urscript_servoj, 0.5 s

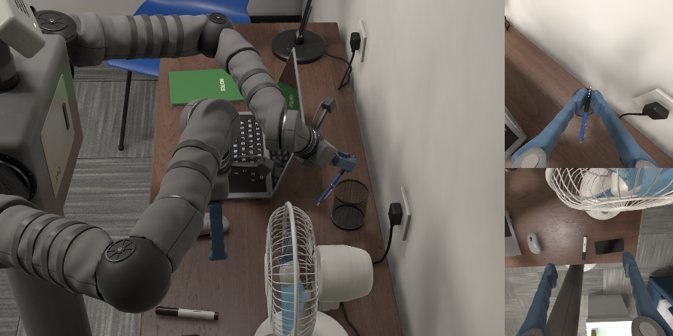R joints 114 38 -99 122 -103 103 -141, 400 -115 321, 0 0 -100, 19 -98 0, 124. L joints 77 29 -87 96 73 -118 143, 673 195 200, 60 39 -70, 59 -80 6, 7. Camera 493 -1071 1406, -2 72 -70, 100 4 1
servoj([1.9850, 0.6568, -1.7201, 2.1275, -1.8002, 1.8026, -2.4635]) # right
rq_move(0) # right
servoj([1.3450, 0.5093, -1.5182, 1.6833, 1.2772, -2.0604, 2.5040]) # left
rq_move(240) # left

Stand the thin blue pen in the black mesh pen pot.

servoj([1.3353, 0.5197, -1.5833, 1.6150, 0.9588, -1.9998, 2.5180]) # left
rq_move(255) # left
